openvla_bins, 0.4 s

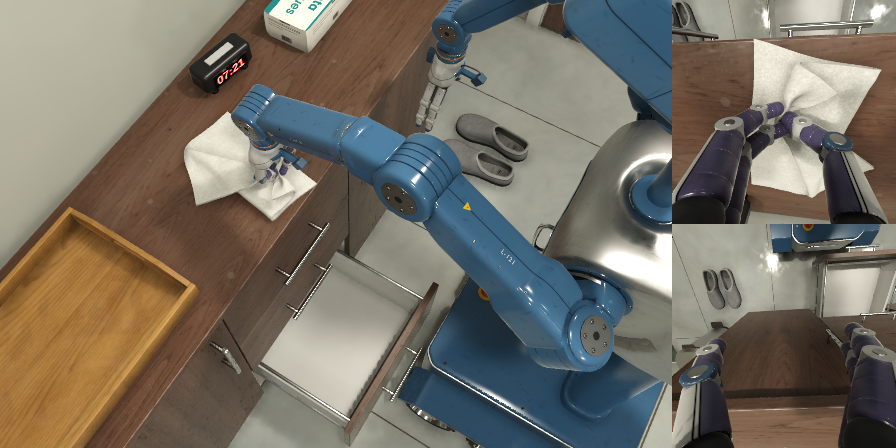R 227 -270 1411, 2 44 90, -54 76 -35, 126, tips 0 -75 146, 12 74 147, -12 74 147. L -121 -108 1305, 3 33 94, -60 76 -25, 0, tips 0 7 146, 12 -8 147, -12 1 144. Camera 1955, -2 -44 -90

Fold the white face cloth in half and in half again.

128 128 128 128 128 128 255 128 128 128 128 128 128 128 128 128 129 127 128 128 128 128 0 128 134 130 128 122 129 128 122 130
